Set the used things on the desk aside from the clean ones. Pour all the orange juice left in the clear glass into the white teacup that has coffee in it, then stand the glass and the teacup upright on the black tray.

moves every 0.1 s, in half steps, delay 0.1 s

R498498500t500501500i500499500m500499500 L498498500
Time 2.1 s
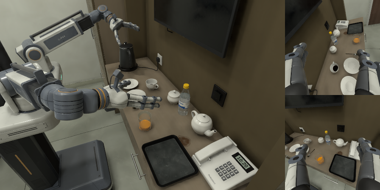C537 R495587365568535565567506426126t500425646i512574647m488574647e435570342 L475584512567547442426543449126t500575645i512426647m488426647e414563535

R496508506t500509500i500491500m500491500
R494524514t500510502i500497501m500497501
R492548528500496498500t500515504i500489503m500489503
R491570538502494496500t500502499i500497499m500497499
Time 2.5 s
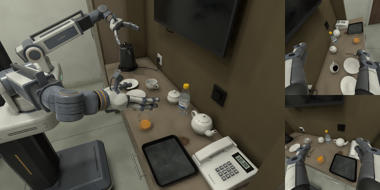C537 R494590367568535565567506426118t500434647i512569647m488569647e434572344 L474584512567547442426543449126t500575645i512426647m488426647e414563535

R489588546502492496500i500498499m500498499
R489596548502490496500i500501498m500501498
R491600550500490494500t500500499i500498499m500498499
R493604548500490496500t500510502i500491501m500491501
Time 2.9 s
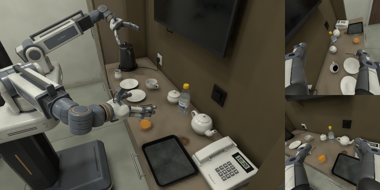C537 R492608376565532569572505431113t500435646i512564647m488564647e433586349 L474584512567547442426543449126t500575645i512426647m488426647e414563535

R493604550500490496500t500526502i500480502m500480502
R491602548500490498500t500506501i500496501m500496501
R489600550498492498500t500492498i500506499m500506499
R487598552498492498500i500511498m500511498
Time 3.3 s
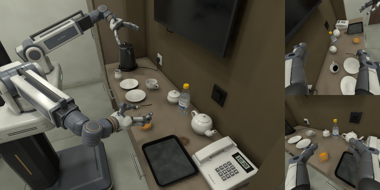C537 R491630387561529574577503436086t500449648i512553649m488553649e434604355 L474584512567547442426543449126t500575645i512426647m488426647e414563535

R483598556498492498500t500491498
R481596556496494500500
R477592556496494500500
R475584554496494502500
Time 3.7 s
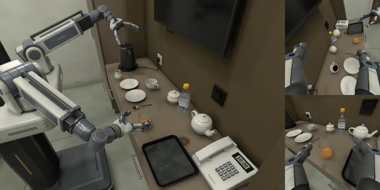C537 R488650398558529576579501439107t500437646i512562647m488562647e433620363 L474584512567547442426543449126t500575645i512426647m488426647e414563535

R477568546
R483548534498498502500
R490526518498498500500
R496510508
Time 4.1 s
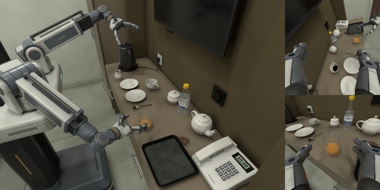C537 R484663407556531577581500441108t500437645i512562647m488562647e431630369 L474584512567547442426543449126t500575645i512426647m488426647e414563535

hold
hold
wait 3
R498496498
hold
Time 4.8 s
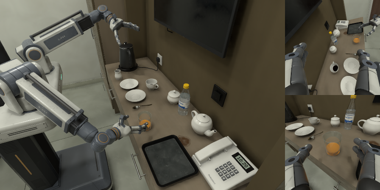C537 R484664407556531577581500442108t500437645i512562647m488562647e431631370 L474584512567547442426543449126t500575645i512426647m488426647e414563535

R498496500
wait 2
R500500500
R506510508
R516524520
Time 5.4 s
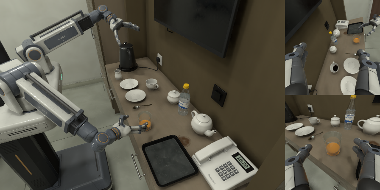C537 R484664407556531577581500442108t500437645i512562647m488562647e430631370 L474584512567547442426543449126t500575645i512426647m488426647e414563535

R525540536
R531550548
R531546550
R529538544t500506500i500496500m500496500
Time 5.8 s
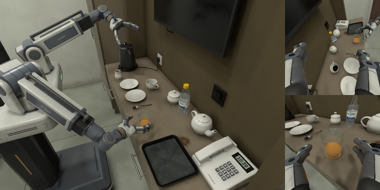C537 R489672415555531577581500442108t500437645i512562647m488562647e435638375 L474584512567547442426543449126t500575645i512426647m488426647e414563535

R523524534t500514500i500488500m500488500
R514516524i500488500m500488500
R508506514t500508500i500488500m500488500
Rt500503500i500488500m500488500
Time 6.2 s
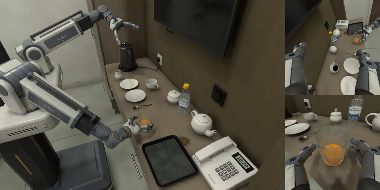C537 R493678421555531577581500442085t500449646i512551647m488551647e440643380 L474584512567547442426543449126t500575645i512426647m488426647e414563535

Rt500503500i500488500m500488500
Rt500505500i500495500m500495500
Rt500508500i500502500m500495500
Rt500501500i500497500
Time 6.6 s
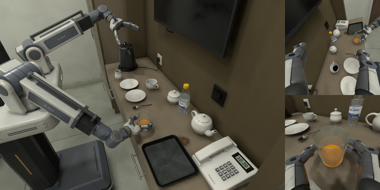C537 R494678422556531577581500442073t500452646i512543647m488541647e440644381 L474584512567547442426543449126t500575645i512426647m488426647e414563535

Rt500509500i500488499m500490499
Rt500517499i500480498m500483498
Rt500521497i500481497m500482497
Rt500524497i500480497m500481497
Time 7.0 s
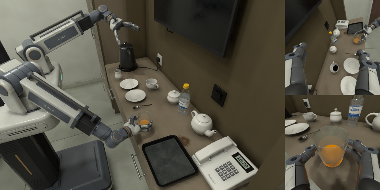C537 R494678421556531577581500442070t500453646i512541647m488539647e440644381 L475584512567547442426543449126t500575645i512426647m488426647e414563535

Ri500480497
R498490500
R498480502
R498464502
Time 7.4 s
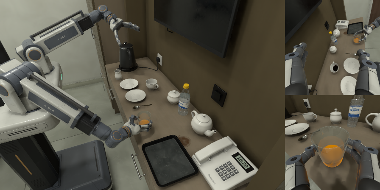C537 R494677422556531577581500442069t500453646i512541647m488538647e440643381 L475584512567547442426543449126t500575645i512426647m488426647e414563535

R498452500
R498448500
R498456500
R498472500
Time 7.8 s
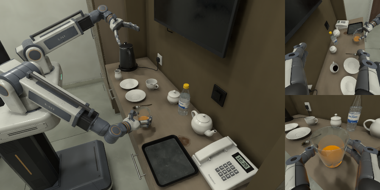C537 R494669422556531577581500442069t500453645i512540647m488538647e440637381 L475584512567547442426543449126t500575645i512426647m488426647e414563535

hold
hold
hold
R502490514
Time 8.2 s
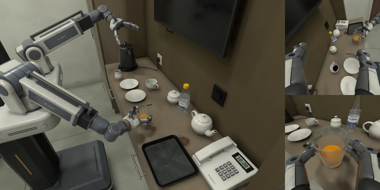C537 R494667422555531577581500442069t500453645i512540647m488538647e439634381 L475584512567547442426543449126t500575645i512426647m488426647e414563535

R506482530
R513476552
R519472570500502500500
R523470592500504500500
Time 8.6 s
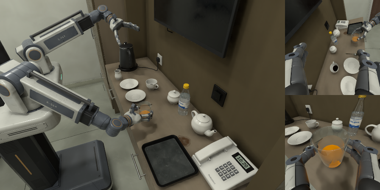C537 R496664429555531577581500442069t500453645i512540647m488538647e440632386 L475584512567547442426543449126t500575645i512426647m488426647e414563535

R526468606498504500500
R526470614492504500500
R524474614484504500500
R522478610474504498500
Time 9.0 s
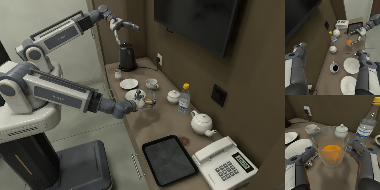C537 R502659450557535574580498440069t500453645i512540647m488538647e444627402 L475584512567547442426543449126t500575645i512426647m488426647e414563535

R522480604464504497500
R520482598460502495500
R519484594462502495500
R517488588466502495500
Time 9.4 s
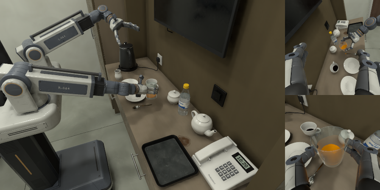C537 R506656471559551562578482441069t500453645i512540647m488538647e447618424 L475584512567547442426543449126t500575645i512426647m488426647e414563535

R517492584468504494500
R517496578470504496500
R517498574476502498500
R513502558486500498500
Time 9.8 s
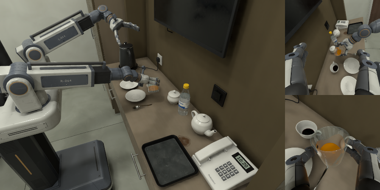C537 R511656488562562548577467445069t500453645i512540647m488538647e450612445 L475584513567547442426543449126t500575645i512426647m488426647e414563535

R507504540494500498500
R502502518
hold
hold
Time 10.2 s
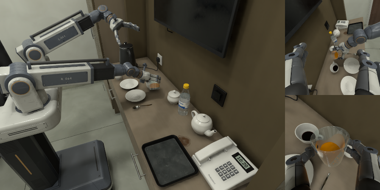C537 R513658495562564545576464447069t500453645i512540647m488538647e453612455 L475584513567547442426543449126t500575645i512426647m488426647e414563535

hold
hold
hold
hold
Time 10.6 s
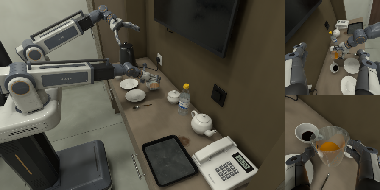C537 R512658495562564546576464447069t500453645i512540647m488538647e453612455 L475584513567547442426543449126t500575645i512426647m488426647e414563535

R498494496
R498494496498500500500
hold
R498496500
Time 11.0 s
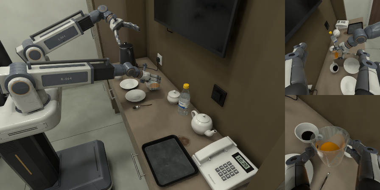C537 R512658494562564545576464447069t500453645i512540647m488538647e453612455 L475584513567547442426543449126t500575645i512426647m488426647e414563535

hold
R498496500498500500500
R498496500492498498500
R498496508482496498500
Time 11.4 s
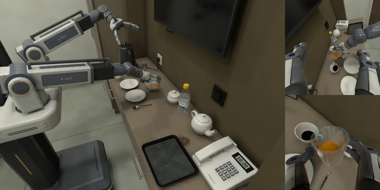C537 R512658495562565544576463447069t500453645i512540647m488538647e453612455 L475584513567547442426543449126t500575645i512426647m488426647e414563535

R498498516472496498500
R498500528466496497500
R497506536462496495500
R493512538462494495500
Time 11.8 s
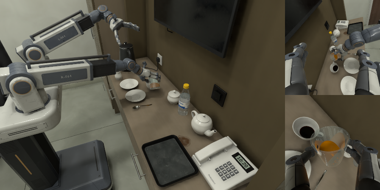C537 R513659498562571533577452458069t500453645i512540647m488538647e454610463 L475584513567547442426543449126t500575645i512426647m488426647e414563535

R493516536462494495500
R494514528464494495500
R498508516468494494500
R500502508474496494500
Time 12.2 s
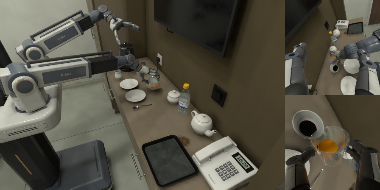C537 R512662505564576516577441476069t500453645i512540647m488538647e454611478 L475584513567547442426543449126t500575645i512426647m488426647e414563535

R498498504478496494500
R498496504478496496500
R498494504480496496500
R500494506480496494500
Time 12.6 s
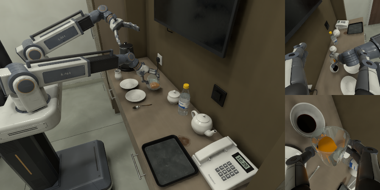C537 R512663505565575506575435488069t500453645i512540647m488538647e454612485 L475584513567547442426543449126t500575645i512426647m488426647e414563535

R498496506480496494500
R498496506480496494500
R498496506480496494500
R498494506480496494500
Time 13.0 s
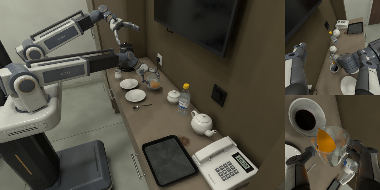C537 R513663507568573497573432500069t500453645i512540647m488538647e453612490 L475584513567547442426543449126t500575645i512426647m488426647e414563535

R498494506480496494500
R498494506480496494500
R498494506480496494500
R496494506480496494500
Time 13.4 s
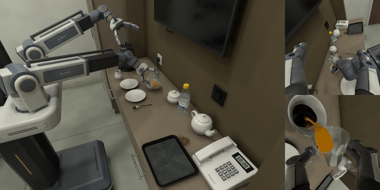C537 R513662508571570489570430512069t500453645i512540647m488538647e452614496 L475584513567547442426543449126t500575645i512426647m488426647e414563535

R496492508482496494500
R496492508482496492500
R498490508480496492500
R496490508478496492500
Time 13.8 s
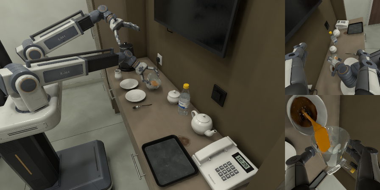C537 R513662509574564483567429523069t500453645i512540647m488538647e451616501 L475584513567547442426543449126t500575645i512426647m488426647e414563535

R496490510478496492500
R494490510476496490500
R496490512474494490500
R494490514472494488500
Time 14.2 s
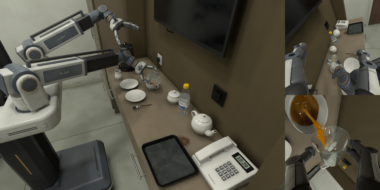C537 R512660511578557475562431537069t500453645i512540647m488538647e449619507 L475584513567547442426543449126t500575645i512426647m488426647e414563535

R494492514470494488500
R494492512472494488500
R494492512474494488500
R494494512476496488500
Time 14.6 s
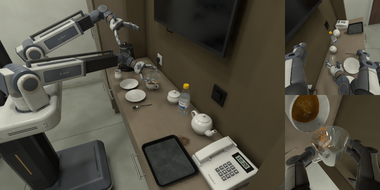C537 R512659514583545468555435553069t500453645i512540647m488538647e446624514 L475584513567547442426543449126t500575645i512426647m488426647e414563535

R494496510478496490500
R494496508480496490500
R494494508484496492500
R496496506490498494500
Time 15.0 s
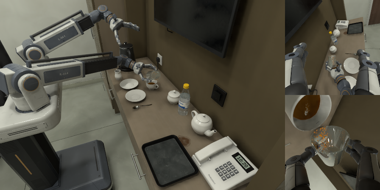C537 R511658517587534465549440564069t500453645i512540647m488538647e444629518 L475584513567547442426543449126t500575645i512426647m488426647e414563535

hold
R498496498
hold
hold
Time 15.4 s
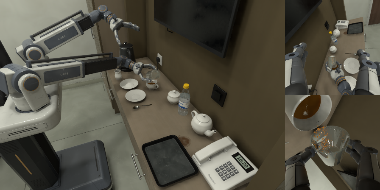C537 R511658517588532465548442566069t500453645i512540647m488538647e443631519 L475584513567547442426543449126t500575645i512426647m488426647e414563535

R498490498504500502500
R500484496512500504500
R500480492522502508500
R500480488530502510500
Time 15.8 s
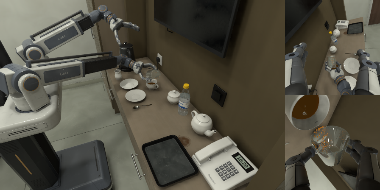C537 R511657517587535466549439562069t500453645i512540647m488538647e443629518 L475584513567547442426543449126t500575645i512426647m488426647e414563535

R502480478536502511500
R501482466536502511500
R503482450538504511500
R505486436538504511500
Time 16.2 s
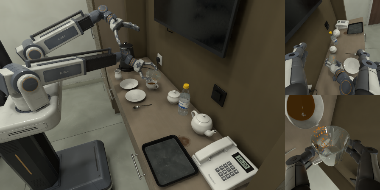C537 R511654512583549475555430545069t500453645i512540647m488538647e445619510 L475584513567547442426543449126t500575645i512426647m488426647e414563535

R509488418538504511500
R509490406538502511500
R508494394538502511500
R510496388538502511500
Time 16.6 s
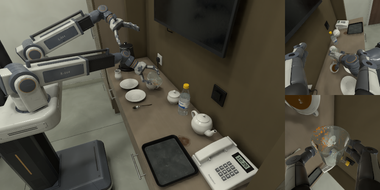C537 R513653496578561489562425523069t500453645i512540647m488538647e447611489 L475584513567547442426543449126t500575645i512426647m488426647e414563535

R512498386536504511500
R512500386536504511500
R510502384536504511500
R510502382538502511500
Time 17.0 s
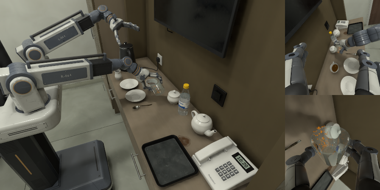C537 R515654474573568504568427502069t500453645i512540647m488538647e449607461 L475584513567547442426543449126t500575645i512426647m488426647e414563535

R510502384538502511500
R512502384536504511500 L500500498t500496500i500504500m500504500
R512504384536504513500 L504514500500498500500t500495500i500505500m500505500
R512504384536504513500 L508534504498494502500t500495500i500505500m500505500
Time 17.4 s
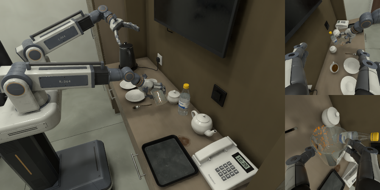C537 R517656451567571521574435482069t500453645i512540647m488538647e452607434 L475585512567547442426543449126t500573646i512428647m488428647e414563535

R510504384538504511500 L514554506496484508500t500496500i500504500m500504500
R510502386538504511500 L518566506496474514500t500497501i500502501m500502501
R510502386538502511500 L520570504494468518500t500486504i500511503m500511503
R512502386538502511500 L520570504494466520500t500498501i500502501m500502501
